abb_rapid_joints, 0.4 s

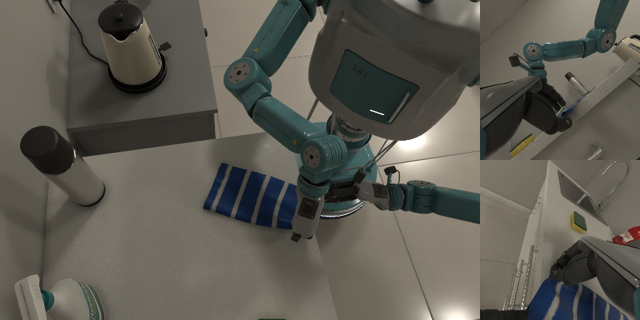R joints 77 6 -66 87 39 -88 55, 554 51 928, -7 4 -100, 96 26 -6, 0, tips 15 40 125, 22 51 126, 3 50 125. L joints 86 53 -124 124 -79 -45 141, 448 58 918, 52 -66 -55, -34 43 -84, 26, tips 15 -26 124, 21 -67 125, 4 -67 125. Torso joints 255. Camera 829 36 1749, -37 -23 -90, -58 82 3
T_ROB_R: MoveAbsJ [77.2,5.5,-65.6,87.2,38.6,-87.7,54.6], vmax, fine, tool0;
T_ROB_R: g_MoveTo 0.0;
T_ROB_R: Set_thumb [14.9,40.3,124.6];
T_ROB_R: Set_index [21.7,51.4,125.7];
T_ROB_R: Set_middle [3.4,49.9,125.1];
T_ROB_L: MoveAbsJ [86.3,53.4,-123.7,123.6,-79.3,-45.0,141.2], vmax, fine, tool0;
T_ROB_L: g_MoveTo 26.1;
T_ROB_L: Set_thumb [15.0,-26.1,123.9];
T_ROB_L: Set_index [20.9,-67.1,125.2];
T_ROB_L: Set_middle [4.0,-67.3,125.2];
Set_torso [255.2];

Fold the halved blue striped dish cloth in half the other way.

T_ROB_R: MoveAbsJ [77.2,5.6,-65.6,87.2,38.6,-87.6,54.6], vmax, fine, tool0;
T_ROB_R: Set_thumb [20.7,80.4,101.0];
T_ROB_R: Set_index [17.9,24.6,110.8];
T_ROB_R: Set_middle [5.2,37.1,117.5];
T_ROB_L: MoveAbsJ [85.7,51.7,-123.1,122.1,-78.7,-45.2,141.2], vmax, fine, tool0;
T_ROB_L: g_MoveTo 31.7;
T_ROB_L: Set_thumb [15.0,-23.1,123.9];
T_ROB_L: Set_index [20.9,-70.2,125.2];
T_ROB_L: Set_middle [4.0,-70.3,125.2];
